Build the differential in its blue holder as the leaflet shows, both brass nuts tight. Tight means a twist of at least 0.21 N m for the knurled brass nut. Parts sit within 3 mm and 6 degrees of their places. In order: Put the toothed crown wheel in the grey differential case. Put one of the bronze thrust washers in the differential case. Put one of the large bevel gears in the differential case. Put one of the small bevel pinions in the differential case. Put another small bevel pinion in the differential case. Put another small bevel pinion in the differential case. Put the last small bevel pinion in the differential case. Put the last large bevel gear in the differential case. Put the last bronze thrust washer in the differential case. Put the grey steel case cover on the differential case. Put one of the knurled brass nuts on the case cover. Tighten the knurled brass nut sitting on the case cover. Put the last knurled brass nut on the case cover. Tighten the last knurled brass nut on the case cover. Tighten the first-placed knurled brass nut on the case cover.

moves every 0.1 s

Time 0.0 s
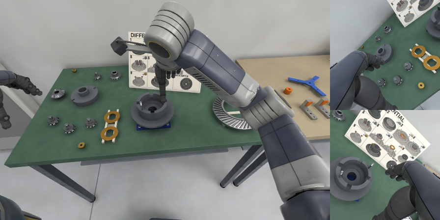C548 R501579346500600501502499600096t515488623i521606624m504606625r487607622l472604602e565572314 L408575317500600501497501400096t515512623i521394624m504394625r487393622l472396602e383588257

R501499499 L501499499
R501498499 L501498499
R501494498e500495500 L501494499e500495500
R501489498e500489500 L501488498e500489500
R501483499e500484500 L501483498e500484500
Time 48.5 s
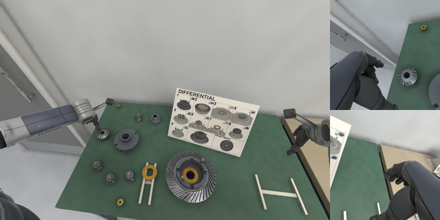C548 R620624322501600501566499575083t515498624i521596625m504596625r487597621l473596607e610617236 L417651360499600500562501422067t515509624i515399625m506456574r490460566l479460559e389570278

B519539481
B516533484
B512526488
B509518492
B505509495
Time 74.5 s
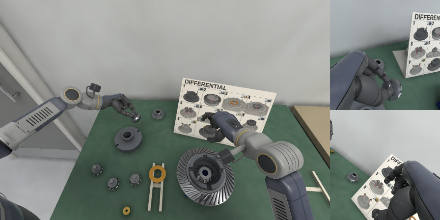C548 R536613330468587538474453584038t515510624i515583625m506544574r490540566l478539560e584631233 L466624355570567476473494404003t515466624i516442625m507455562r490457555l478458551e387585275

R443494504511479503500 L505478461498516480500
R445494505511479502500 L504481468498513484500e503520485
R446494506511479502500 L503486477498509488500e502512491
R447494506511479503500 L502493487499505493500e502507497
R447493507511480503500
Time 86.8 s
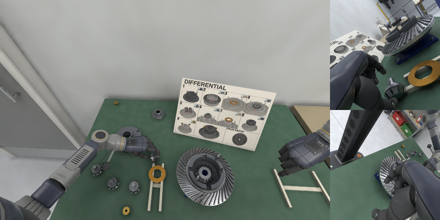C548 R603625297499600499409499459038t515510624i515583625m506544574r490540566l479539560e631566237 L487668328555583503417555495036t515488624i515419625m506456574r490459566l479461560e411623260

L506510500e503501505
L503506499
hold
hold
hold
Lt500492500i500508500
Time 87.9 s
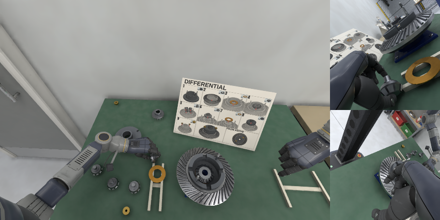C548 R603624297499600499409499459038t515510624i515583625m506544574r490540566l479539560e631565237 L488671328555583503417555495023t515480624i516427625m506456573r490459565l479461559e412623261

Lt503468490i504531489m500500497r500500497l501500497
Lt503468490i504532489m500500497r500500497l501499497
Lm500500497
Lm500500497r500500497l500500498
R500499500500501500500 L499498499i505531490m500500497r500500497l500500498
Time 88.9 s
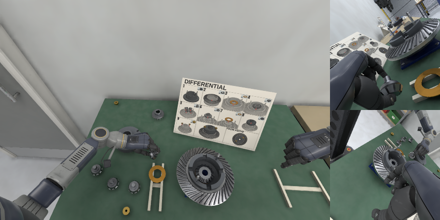C548 R610624303499600499401499483038t515510624i515583625m506544574r490540566l479539560e631567237 L489659329555583503417555494022t515479624i515429625m506456563r490459557l478459552e408621261

R526499520500525499500 L509453495501500502500i503521494m500499499e486486507
R526500521500526499500 L518453491503500504500t502478494i503520494r499499499l500499499e487485511
R526501521500526500500 L527456488504500506500r499499499
R525500520501526500500 L535460485505500508500t501476494i503522494
R525499520501526499500e500500501 L541465484506500510500t502471492i504526492r500499500
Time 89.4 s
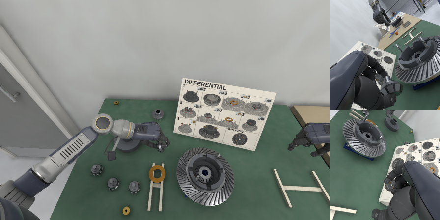C548 R624625316498600500405498531038t515510624i515583625m506544574r490540566l479539560e631568238 L500636324546588508411546497023t515480624i515429625m506455563r490458556l478458551e401612269

R524499519500525499500e500497502 L546473482507500511500t502468490i504529490
R522498517500522499500e500498503 L549481480507499511500
R517498513501518499500e500500501 L552489479508499511500t503468490
R512499509501513499500e500500501 L554494479508500512500
R506499504500507500500 L554497479508499512500
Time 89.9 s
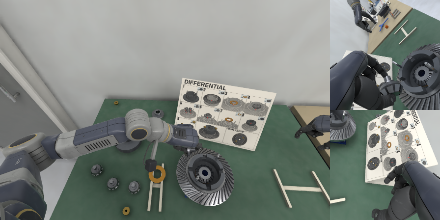C548 R635625324499600500423499564038t515510624i515583625m506544574r490540566l479539560e631568239 L527627315525595520403525503023t514479624i516429625m506455563r490457556l478458551e414598298

R501499500 L553499480509499512500t504470491i503528491
L552501480509499513500t504471491i503526491
R498499498501500499500 L549505480508499512500t504472492i503526492
L534521486506499508500t503473492i503525492e552497506
L516536494504499504500e524509496
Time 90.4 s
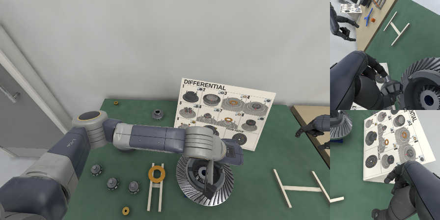C548 R635625325499600500425499566038t515510624i515583625m506544574r490540566l479539560e630568238 L552631306505594533400503504023t516479624i516429625m506455562r490457556l478458551e450593312

L503536499502499502500t502474493i503524493
L498528499
L498515499
L499505499
L499500499
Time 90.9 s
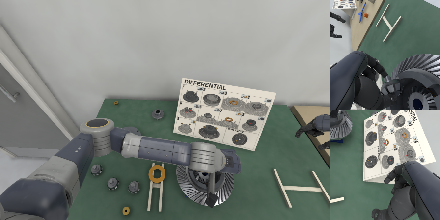C548 R635625325499600501425499566038t515510624i515583625m506544574r490540566l479539560e631568238 L554644306503594535400502503023t516479624i516429625m506455562r490457556l478458551e452598309

hold
hold
hold
R498498499
R498498499 L498498500
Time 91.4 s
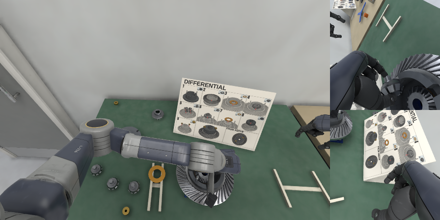C548 R635625325499600500425499566038t515510624i515583625m506544574r490540566l479539560e630568238 L554644306503594535400502503023t516479624i516429625m506455562r490457556l478458551e452598309

hold
hold
hold
L500506499500501499500
L502514499500501498500
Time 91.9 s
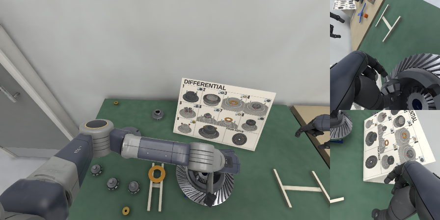C548 R635624325499600501425499566038t515510624i515583625m506544574r490540566l479539560e630568238 L554646306504594535400502504023t516479624i516429625m506455562r490457556l478458551e451599309

L501517499
L500516499
L499515499
L498514499
L498508499
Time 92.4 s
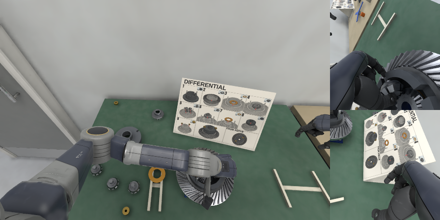C548 R635624325499600501425499566038t515510624i515583625m506544574r490540566l479539560e630568238 L555655306504594535400503504023t516479624i516429625m506455562r490457556l478458551e451604306

hold
hold
L499500499500501500500t500486497i501513497
Lt500501500i500501500
L499500500500500500500t500501500i500498500e502496503
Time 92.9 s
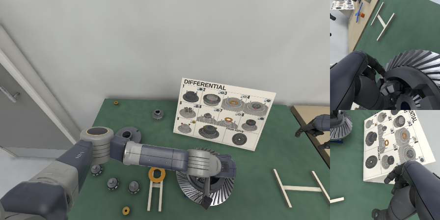C548 R635624325499600501425499566038t515510624i515583625m506544574r490540566l479539560e630568238 L555655306505594534400504505025t516481624i516428625m506455562r490457556l478458551e450604306

Lt500502500i500497500
Lt500503500i500496500
L498499499t500508500i500493500m500501503r500501502l500501501
L498498499m500501507r500500504l501503503
L498497499t499504500m500501508r500501503l500501504
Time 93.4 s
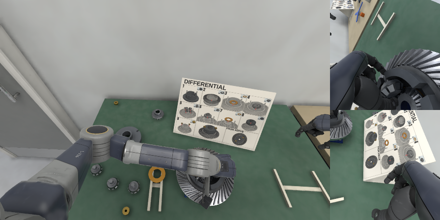C548 R635624325499600501425499566038t515510624i515583625m506544574r490540566l479539560e630568238 L554654306505594534400503505036t516489625i516420625m506456567r490458559l478460553e450603306

L499491499t499500500i499498500m500501507r500502506l501501503
L499484499m500500505l501501506
L499479498r500500504
L499475499r500500502
L499467499m500500501r500500502
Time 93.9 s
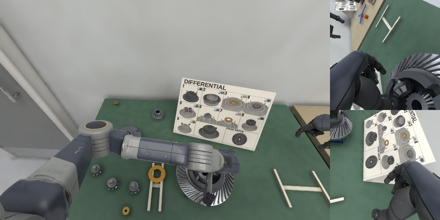C548 R635624325499600501425499566038t515510624i515583625m506544574r490540566l479539560e630568238 L554644306505594534400504505036t515488625i515419625m506456573r490459565l479461559e451600309

L499462499e507480510
L499467499e506481509
L499476499e504487506
L499487498
hold
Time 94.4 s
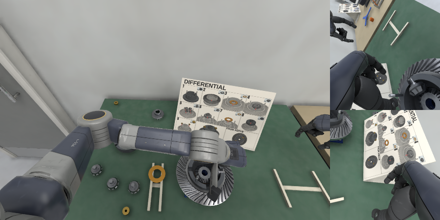C548 R635624325499600501425499566038t515510624i515583625m506544574r490540566l479539560e630568238 L554631306505594534400503505035t515488625i515419625m506456574r490460566l479461559e452592312

L499499499
hold
L498498500t500496500i500504500
L492492499499501500500t500488500i500512500
L483486499498502501500i500512500
L468489498495505502500t500499500i500501500
L454496497493508503500t500491498i501509498m500500499r500500499l500499499e455498497
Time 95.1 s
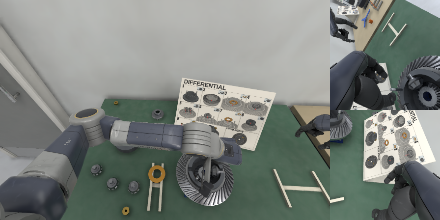C548 R635624325499600501425499566038t515510624i515583625m506544574r490540566l479539560e630568238 L547627306505595531400502508020t515478625i515429626m506456574r490460566l479461559e445591313

L448499497492509503500t500498500i500503500m499500500r500500501l500500501e449498493
L447499498491509503500t500496500i500504500l500500501e450498489
L445500498491509504500t500496499i500504499r500500501l500500501e450499484
L444502497491510504500t501482495i502518495m500500498r500500497l500500498e452501479
L444505496491510504500t500497499i500504499m501500500r500500499l500500499e453504474
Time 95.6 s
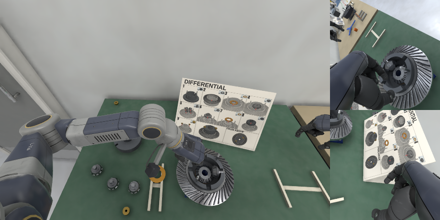C548 R635624325499600501425499566038t515510624i515583625m506544574r490540566l479539560e631568238 L519627304504599515403500525008t515470623i516438624m506457573r490459566l479461559e418591304

L443509495491509504500t501492498i501508498m501500498r500500498l500499498e458504471
L443514495491509504500t499510503i498489503m500500502r500500502l500500501e462505468
L444521497491509504500i499491502e468507466
L448526498492509503500e474507468
L452529498492509503500e480506472
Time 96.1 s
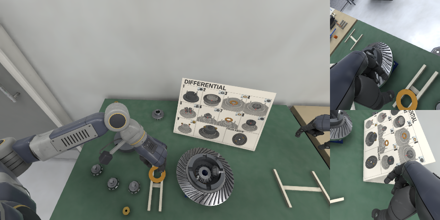C548 R635624325499600501425499566038t515510624i515583625m506544574r490540566l479539560e631568239 L489636301500600499409500541013t515473624i515433625m506457574r490460566l478461559e398594286

R499499499 L454530498492508504500e485504477
L457528497493507503500e488502481
L465522498495506502500
L475515499496504502500
L486508499
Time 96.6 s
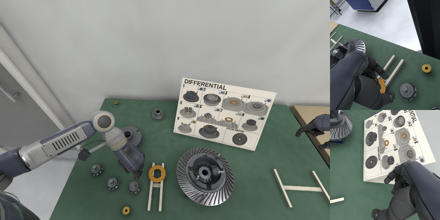C548 R635624325499600501425499566038t515510624i515583625m506544574r490540566l479539560e631568239 L469649300495599488414502552015t515474624i515433625m506457574r490460566l478461559e393596276

hold
hold
hold
hold
L499500499500501500500
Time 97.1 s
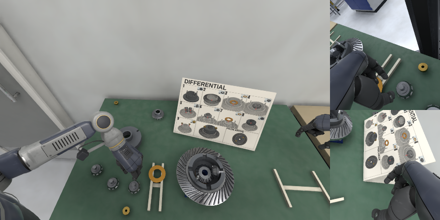C548 R635624325499600501425499566038t515510624i515583625m506544574r490540566l479539560e631568239 L468650300494599488414501552015t515474624i515433625m506457574r490460566l478461559e392596276

L500500499
hold
hold
hold
L499512496
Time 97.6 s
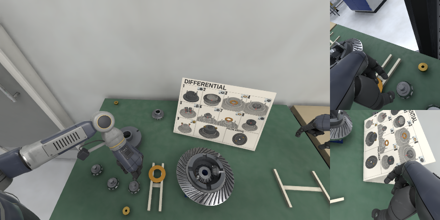C548 R635624325499600501425499566038t515510624i515583625m506544574r490540566l479539560e631568239 L468650300494599488415501553015t515474624i515433625m506457574r490460566l478461559e392596276

L499525492
L499532491
L499533492e504510493
L498530495e504508496
L498523498
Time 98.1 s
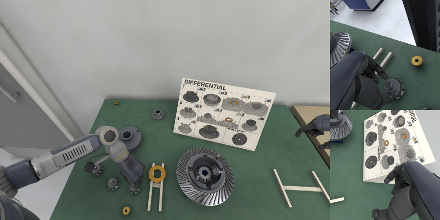C548 R635624325499600501425499566038t515510624i515583625m506544574r490540566l479539560e631568239 L468667297494599488415501553015t515474624i515433625m506457574r490460566l478461559e394602273

L499513499
hold
hold
hold
Lt501494500i500504500
hold
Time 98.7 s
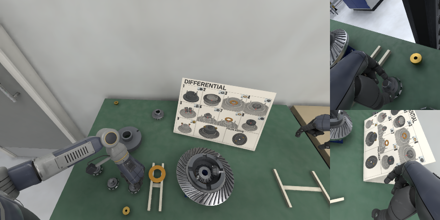C548 R635624325499600501425499566038t515510624i515583625m506544574r490540566l479539560e631568239 L468669297494599488415501552011t515472624i515434625m506457574r490460566l478461559e395603272

Lt500494500
Lt500495500i500504500
Lt500496500i500504500
Lt500496500i500502500
Lt500495500i500499500
Lt500494498i501507498m500500499r500500499
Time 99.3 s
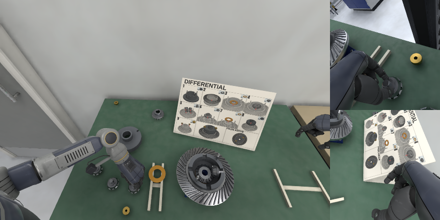C548 R635624325499600501425499566038t515510624i515583625m506544574r490540566l479539560e631568239 L468669297494599488415501553003t515465625i515436626m506457574r490460566l478461559e395603272

Lt502482493i503520493m500500497r500500497l501499498
Lt503472487i505530487
Lt504470485i506532485m500500497r500500497l501499497
Lm500500497r500500497
Lt503471486m500500497r500500497l500500498
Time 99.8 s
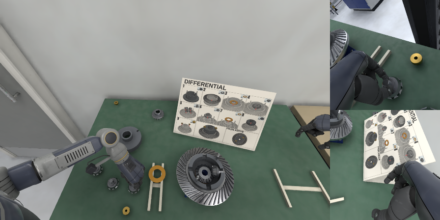C548 R635624325499600501425499566038t515510624i515583625m506544574r490540566l479539560e631568239 L468669297494599488415502553001t516462624i516437626m506456570r490460562l479460556e395603272

Li506533484m500500497r500500497l500500498
Lt502472487m500500497r500500497l500500498
R492498499501499502500 L499495500
R481496500503498504500 L499485500m500500497r500499497l500499498
R467493501505498507500e499506491 L500472500500499500500
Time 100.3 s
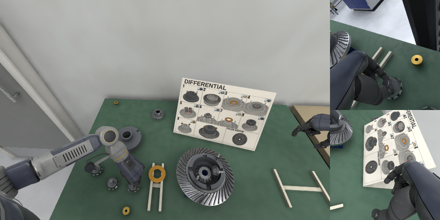C548 R629623325495600503424494564038t515510624i515583625m506544574r490540566l479539560e631569237 L468665297494599488415501552000t515463624i516439625m506456566r490459558l479459553e395602272

R454490502507497510500e498509488 L501459499t503471486i506531485m500500497l500499498
R446488502508496511500e497515488 L506455501498496500500
R444487502509495512500e496518489 L513459507494491499500m500499498r499499499l500499498
R445487503509495513500e496518493 L519467514491487497500
R446489505509495513500e495522497 L523475517489484497500
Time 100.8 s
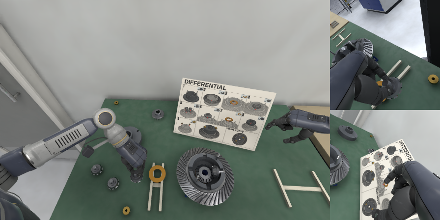C548 R600617328473595517423468555038t515510624i515583625m506544574r490540566l479539560e629576231 L475644301499597478408508538001t515463624i515439625m506455563r490458556l478458551e394597278

R446490505509495513500e494525499 L526479518488482497500
R445491504509496512500e493525500 L527480519488481497500
R444491502509496512500e491527502 L527480519488480496500
R443490501509495513500e490528505 L526479519488480496500
R444489501509495513500e489528508 L526479518488480497500
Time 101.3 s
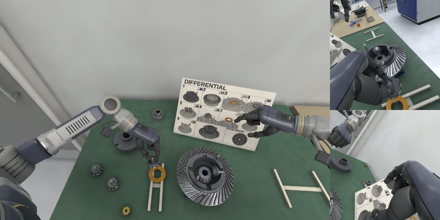C548 R569611330450582528429443541038t515510624i515583625m506544574r490540566l479539560e625590231 L491633311517589458402519500001t515463624i515439625m506455563r490458556l478458551e400599285

R446489502509495512500e488528511 L527479518488480497500
R453490503508496510500e489524511 L528480519488480496500
R464492502506497508500e490519510 L528483519488480496500
R477495500503498506500e493513507 L528485519488480496500
L528486517487480496500
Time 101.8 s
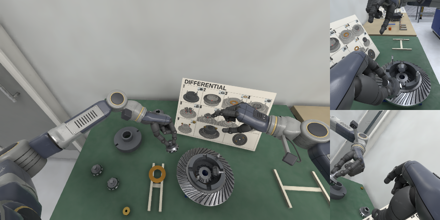C548 R550607331437571532436429531038t515510624i515583625m506544574r490540566l479539560e620601236 L506624321538578450409520463001t514463624i515439625m506455563r490458556l478458551e405600289

R498499499 L527488517487480496500e508501507
L527491517488480497500
L527493517488480497500
L527495516488480496500
L527496516488480496500
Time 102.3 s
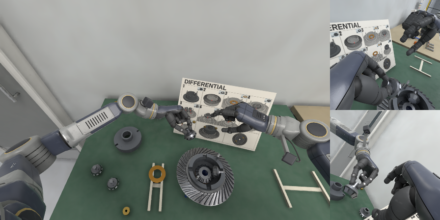C548 R549607331436570532437429531038t515510624i515583625m506544574r490540566l479539560e620601236 L523619332564560452434511426001t514463624i515439625m506455563r490458556l478458551e410600293

L527496514488480497500t506471487r500499499e508492512
L524496512489482498500e506486514
L518495509492485498500e505486513
L511496506495490498500e504490509
R499499498 L504498502e502494505
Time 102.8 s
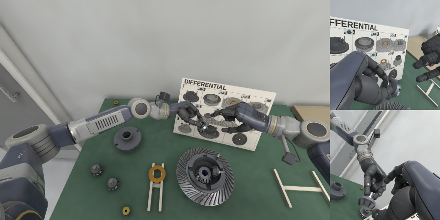C548 R549607331436570532437429531038t515510624i515583625m506544574r490540566l479539560e619601236 L534617339577550461455500411001t514463624i515439625m506455563r490457556l478458550e413595299

Le501499501
hold
hold
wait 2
R500500499
hold
